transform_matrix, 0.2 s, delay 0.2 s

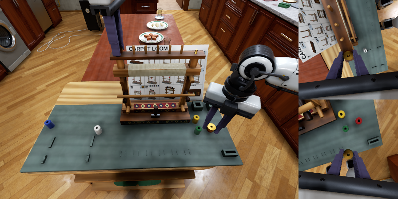R 398 -220 181, -3 4 -100, -46 -89 -2, 29. L 573 101 380, 0 0 -100, -99 16 0, 29. Base. Head 0 49. Camera 148 0 613, 66 0 -75, 0 -100 0
right matrix: 0.887 -0.461 -0.031 0.398 -0.459 -0.887 0.041 -0.220 -0.047 -0.022 -0.999 0.181; gripper: 0.029
left matrix: -0.162 -0.987 -0.001 0.573 -0.987 0.162 0.000 0.101 0.000 0.001 -1.000 0.380; gripper: 0.029
base: 0.000 0.000 0.000
head: -0.001 0.851

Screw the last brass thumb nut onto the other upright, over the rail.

right matrix: 0.712 -0.701 -0.035 0.433 -0.700 -0.713 0.049 -0.201 -0.059 -0.011 -0.998 0.258; gripper: 0.025
left matrix: -0.858 -0.513 0.000 0.573 -0.513 0.858 0.001 0.101 -0.001 0.001 -1.000 0.380; gripper: 0.025
